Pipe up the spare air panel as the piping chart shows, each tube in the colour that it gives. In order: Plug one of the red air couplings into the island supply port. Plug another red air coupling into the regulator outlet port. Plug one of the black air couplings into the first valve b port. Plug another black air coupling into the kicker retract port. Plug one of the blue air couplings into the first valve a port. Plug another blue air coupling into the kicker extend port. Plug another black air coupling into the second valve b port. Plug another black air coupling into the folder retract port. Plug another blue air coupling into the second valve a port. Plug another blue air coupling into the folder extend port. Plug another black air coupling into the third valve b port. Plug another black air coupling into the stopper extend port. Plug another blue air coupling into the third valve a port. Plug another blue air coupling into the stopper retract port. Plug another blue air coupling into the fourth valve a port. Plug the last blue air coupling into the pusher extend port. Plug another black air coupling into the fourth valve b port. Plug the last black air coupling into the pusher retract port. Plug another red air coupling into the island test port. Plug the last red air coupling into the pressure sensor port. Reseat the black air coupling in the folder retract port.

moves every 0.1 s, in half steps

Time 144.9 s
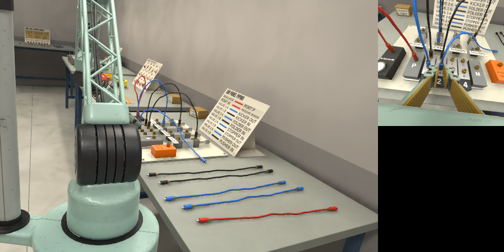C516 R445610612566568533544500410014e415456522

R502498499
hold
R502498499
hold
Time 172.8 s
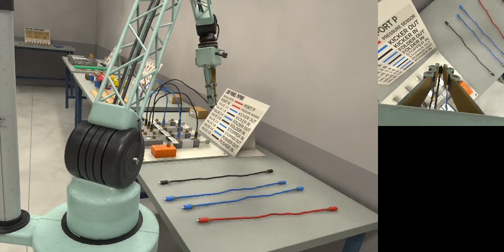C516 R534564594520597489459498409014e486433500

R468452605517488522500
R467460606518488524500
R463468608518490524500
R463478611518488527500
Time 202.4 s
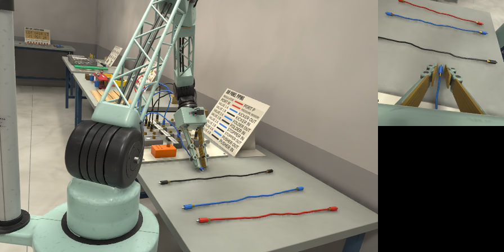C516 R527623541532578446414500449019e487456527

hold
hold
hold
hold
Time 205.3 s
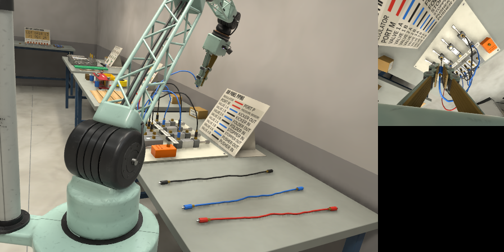C516 R519552642470594513450496414014e501453520

R456514615532488527500
R451526611531488525500
R451546604529488526500
R454576576520486527500
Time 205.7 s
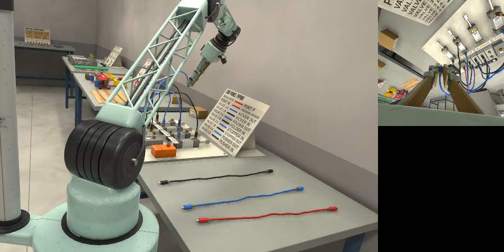C516 R509559664452585524460503408014e506469533

R460602541513486527500
R464618511508486526500
R470620494503488522500
R467610493502488518500
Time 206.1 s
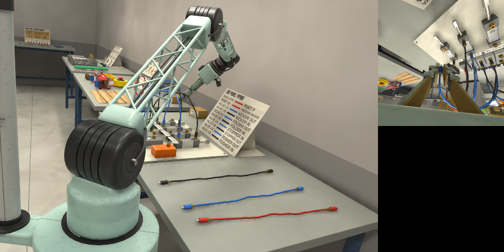C516 R501583666437574521470501405013e512485543

R466596499500486512500
R469580504500490507500
R476566504501494504500
R487552502
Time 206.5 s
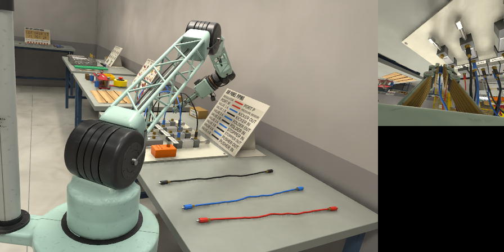C516 R495600667431571517477500403013e513497550

R496538501500500500500
R500520500
hold
hold
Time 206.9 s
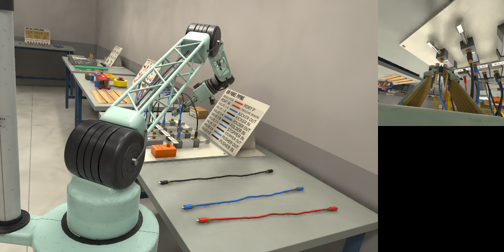C516 R494603667431571517476500403013e513500551

R500500500
hold
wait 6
R500502500
R500506500
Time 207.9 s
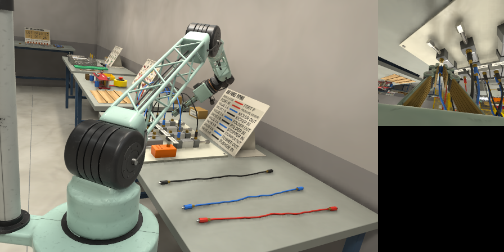C516 R494604667431571517476500403013e513500551

R500510500501500502500
R500512500
R500512500
R500510500
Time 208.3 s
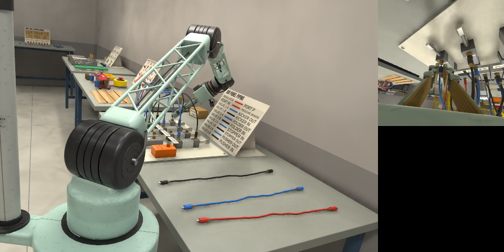C516 R494606667431570517476500403013e514501551

R500510500
R500510500
R500514500
R500516500
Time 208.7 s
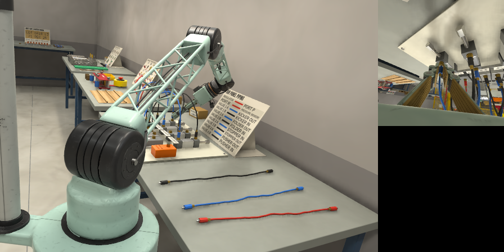C516 R495608667430570517476500403013e514502552

R499520498
R499522498
hold
hold
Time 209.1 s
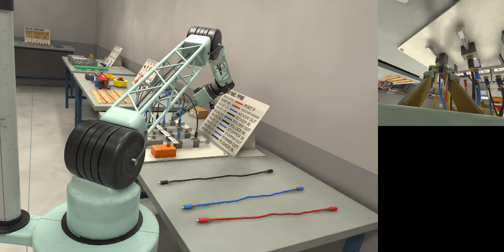C516 R495609667430569518476501403014e514503552

hold
hold
R500504500
R500500500
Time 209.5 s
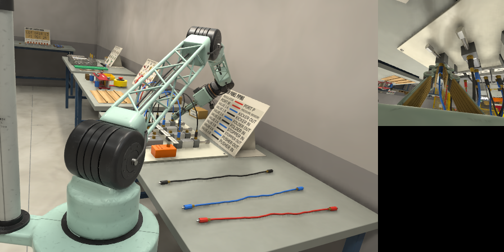C516 R495609667431570517476500403014e514503552

R499498498
hold
hold
R500500500
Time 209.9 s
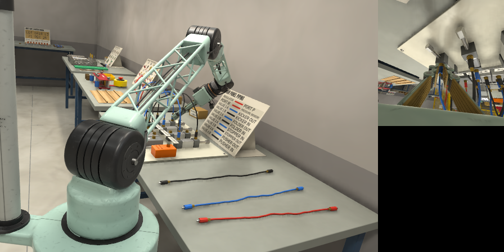C516 R495609667431570517476500403014e514502552

hold
R500500500500500500500
hold
R500500500500500500511
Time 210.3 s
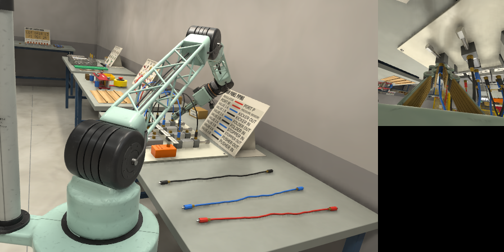C516 R495609667431570517476501403014e514502552

hold
hold
hold
R506494498
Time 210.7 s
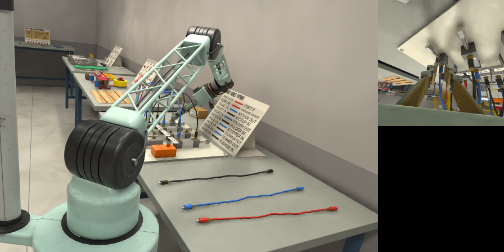C516 R495609667431570517476500403025e514502552

R518478495
R533460488
R547444481500498500500
R561440465500496500505
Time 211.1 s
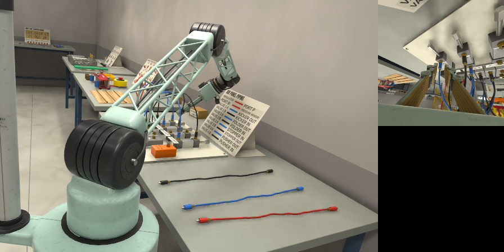C516 R503599664431570517477501403025e517498549

R569444438497494499500
R568452417497492499500
R566458404497490499500
R564466398496488501500
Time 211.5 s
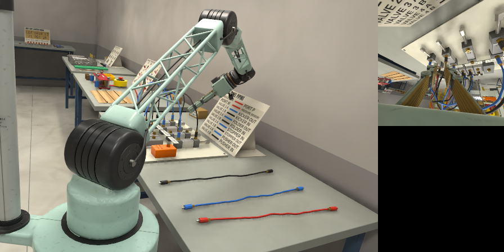C516 R518589645431571514481501402028e524486538

R562470394494486499500
R561474393494486499500
R560474391496486498500
R561474393498488497500
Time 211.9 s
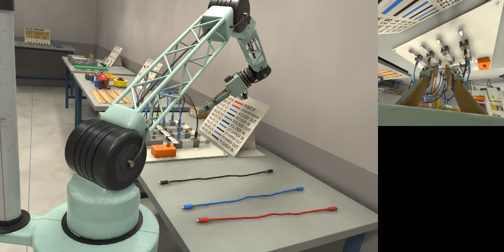C516 R532583622431571509488502401030e531475526

R558474392497488495500
R559476389497486495500
R552478387498486497500
R543482383498486497500
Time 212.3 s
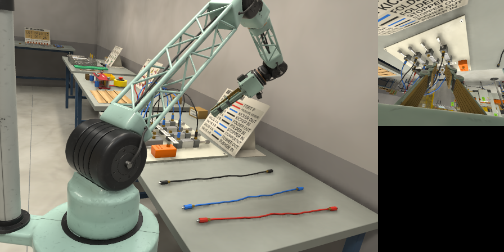C516 R543578597432573506495504400030e536463512

R534486380498486497500
R525492378496484498500
R512500377494482499500
R500506376494482499500
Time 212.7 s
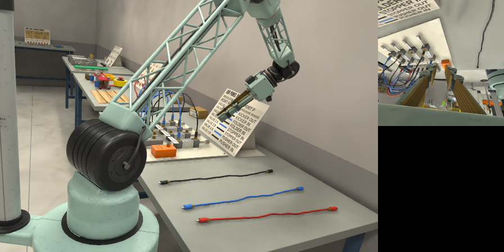C516 R548577571432574501504505400030e537453498

R490510375494482499500
R481514376493482500500
R475520378493480500500
R473520379494480502500
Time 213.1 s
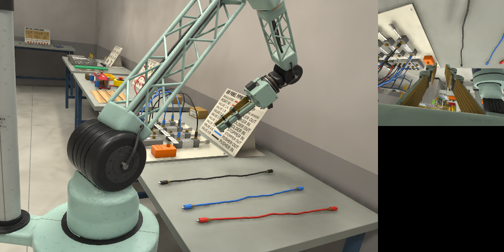C516 R543581544432573493514504401030e535445487

R473518379494482502500
R473518379494482502500
R471520380494482499500
R473520379493482500500
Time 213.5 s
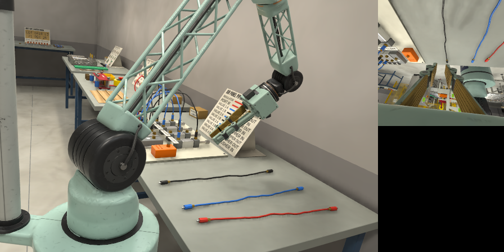C516 R538584521432572487523504403030e533438477

R472518377494482502500
R474520381494482502500
R471522380493482500500
R470526381493484500500
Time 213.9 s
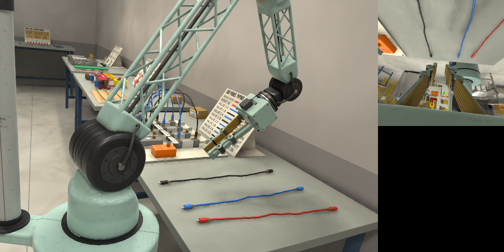C516 R532589494433571479533503406030e532434469

R468534385494488499500
R470546396495490496500
R468560415493488497500
R470572440494488499500
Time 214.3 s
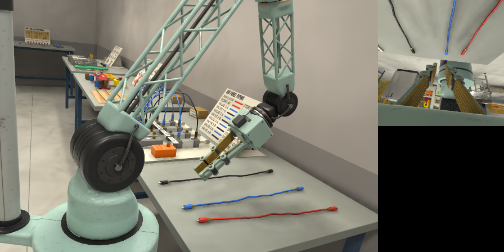C516 R524601470434570474539502408030e536434464

R475574466494488499500
R477566484496488498500
R484554494
R489536495
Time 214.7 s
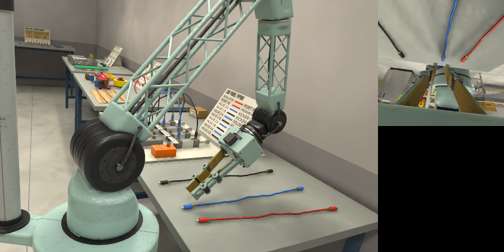C516 R519614466435569468544500410030e544443472

R496516498
R500504500
hold
hold
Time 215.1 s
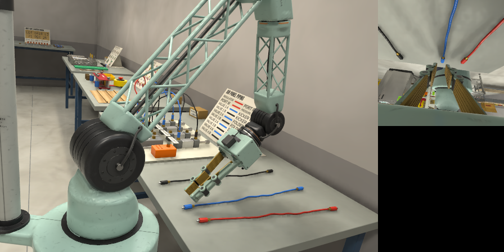C516 R519616466436570468544500410030e545444473

R497514495501498497500
R493526490502498496500
R492530491
R491524494
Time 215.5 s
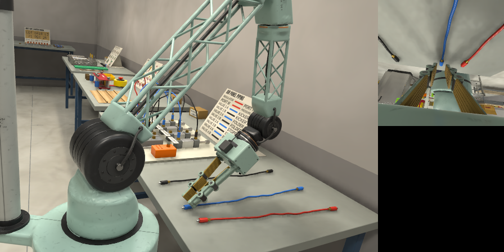C516 R518620464437571468545500411030e547446474

R494518499
R496512498
R499506498
hold
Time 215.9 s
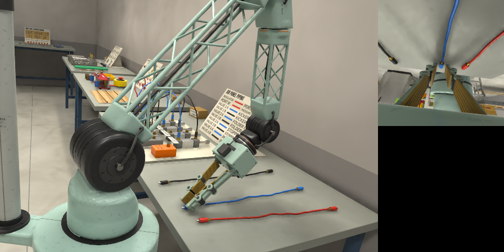C516 R517623464437571468545500411030e549448476

hold
R500500500500500500470
hold
hold
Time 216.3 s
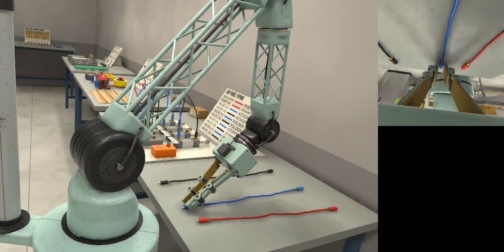C516 R517623464437571468545500411018e549448476

hold
hold
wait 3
R500478500
R500454500
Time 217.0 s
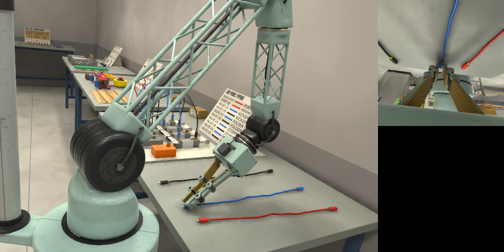C516 R517621464437571468545500411014e547446475

R500430500499498498500
R501412502496498498500
R502394503493498497500
R509384506491500497500
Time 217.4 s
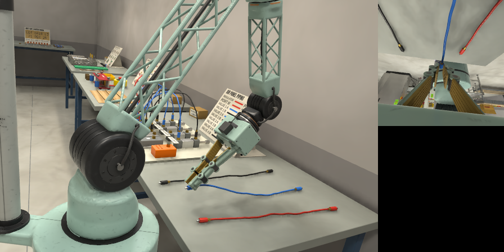C516 R518602464441574467546497411014e530431465

R517380511488500496500
R525380512488500493500
R530382516489502490500
R534382519490504488500
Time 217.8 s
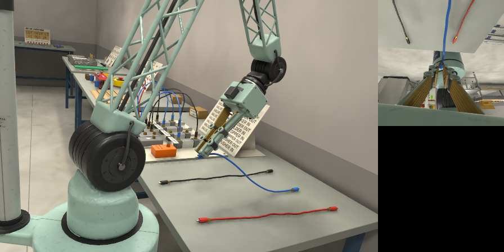C516 R522579467447577464544489411014e508419452

R535384520490502485500
R536384519492502484500
R538384521491502479500
R538384521492500477500
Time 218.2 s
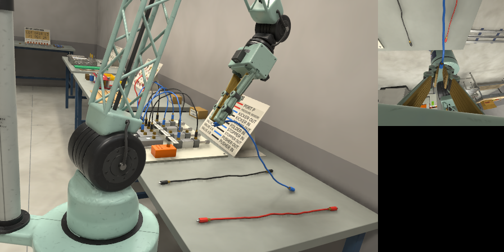C516 R530553471458582462540479411014e491412441

R535384525494502476500
R536386529495508474500
R530392542500520474500
R524398558506532472500
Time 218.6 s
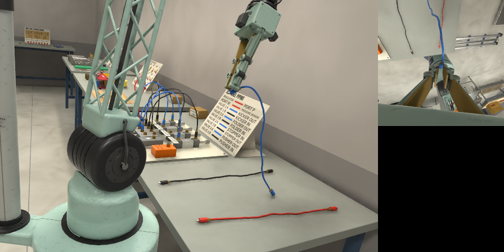C516 R538524479475589463526469408014e479409433

R512416581511544476500
R500438598516552480500
R487466611518554483500
R476484616520552487500
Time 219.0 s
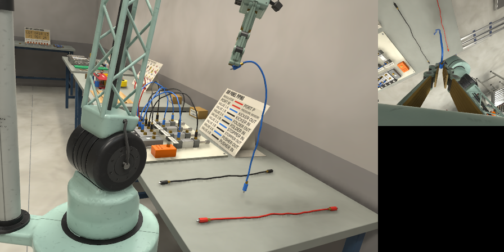C516 R538509499481596479486476404014e476408431

R471500620523544487500
R465510618525538486500
R460524615525528486500
R458536611525518486500
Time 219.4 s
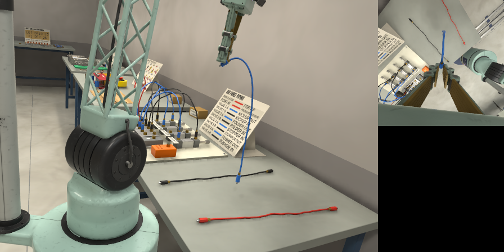C516 R532511521487599493460488409014e474408433

R455552603525508486500
R451566592522502486500
R448582577518498483500
R445592565515494483500
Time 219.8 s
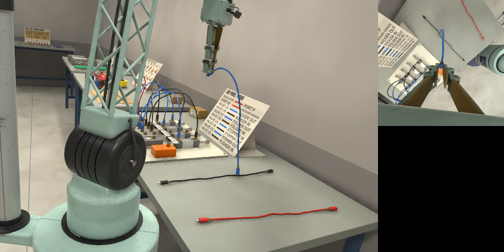C516 R520526544500600505456505411014e471409437

R441596556514490481500
R436596549511488481500
R431588545507484478500
R430582543503482479500
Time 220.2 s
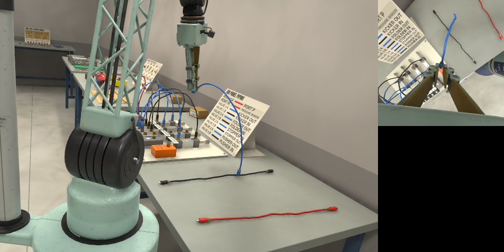C516 R509544554513599510463514408014e468410444

R428574540500480478500
R430570539498478479500
R428566536497478478500
R429564534496474476500
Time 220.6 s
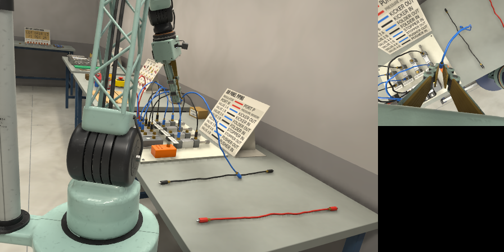C516 R492562563531594512483518403014e462413458

R427562534495472474500
R426562537494470473500
R424568541493466471500
R421570544495464470500
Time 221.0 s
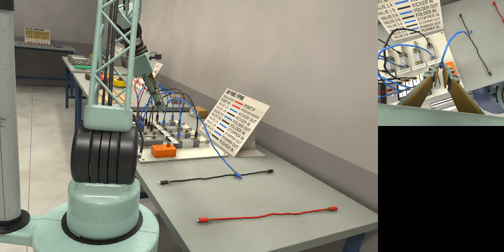C516 R475576572549586515509513401014e449419476

R419570551495462470500
R424570559495462470500
R440564566498468475500
R455554563501474480500
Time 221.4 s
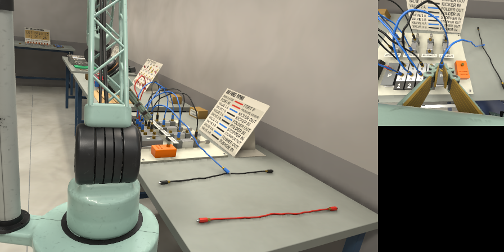C516 R461590582561576524533504406014e430433497

R471552548501480487500
R484550530501488494500
R497544514502494499500
R501532504
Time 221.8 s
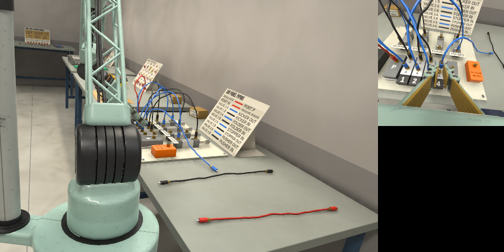C516 R455601591565570531543499410014e423442508

R500516500
hold
hold
hold
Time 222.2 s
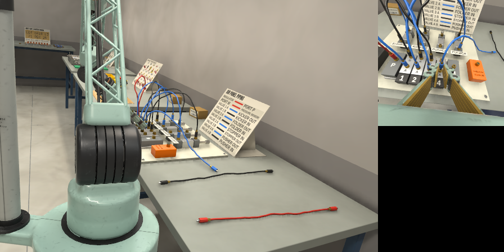C516 R455604591564570532544500410014e423443509

hold
hold
hold
hold
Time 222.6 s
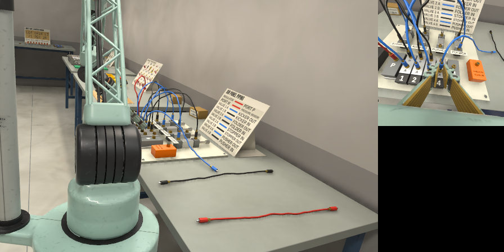C516 R455604592564570532544500410014e423443509

hold
hold
R502506499501500497500
R503510501
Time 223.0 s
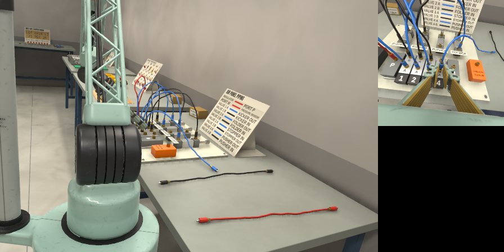C516 R455605591564570532544500410014e422443510

R501512502502500496500
R500510500
R498510501
R500510500
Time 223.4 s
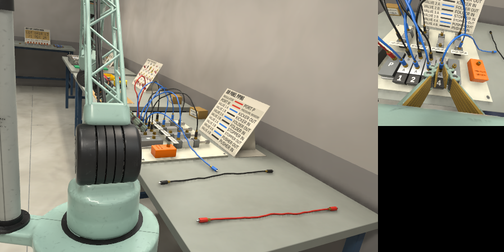C516 R455607592565568532544500410014e421445512

R499512498
R499514498
R500514500
R500516500
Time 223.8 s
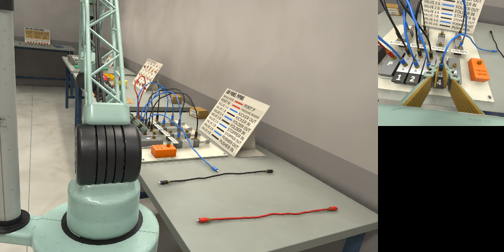C516 R455609592566568533544500410014e420447513

R500518500
R500518500
hold
hold
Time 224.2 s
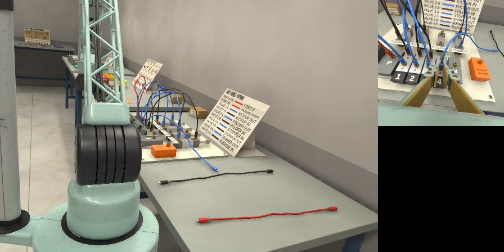C516 R455610592566567533544500410014e419448514

hold
hold
R500502500
R500498500
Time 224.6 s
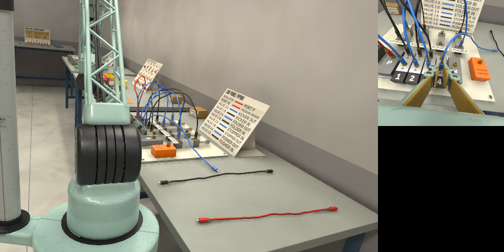C516 R455610592566568532544500410014e419448514

R500496500
hold
hold
hold
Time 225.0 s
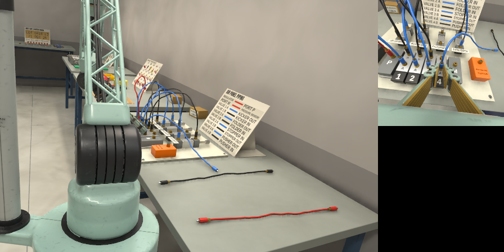C516 R455610592565569532544500410014e420447514

hold
R500500500
hold
hold
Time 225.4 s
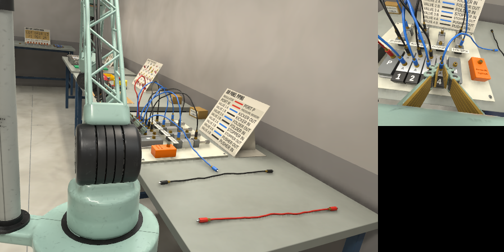C516 R455610592565568532544500410014e420447514

hold
R500500500500500500511
hold
hold
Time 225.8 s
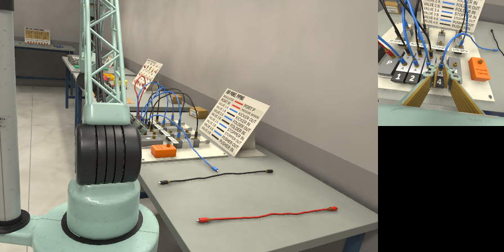C516 R455610592565569532544500410017e420447514

hold
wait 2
R496494498
R485480491
R473462484
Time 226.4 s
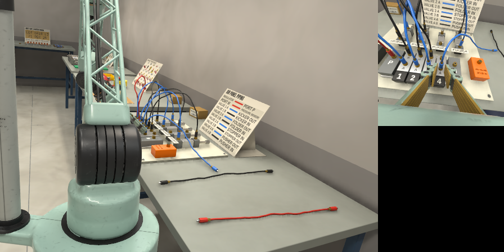C516 R454608591565568533544500410025e420446512

R468446473499502498500
R489444464499508498500
R536454453499520498500
R583470448497534499505
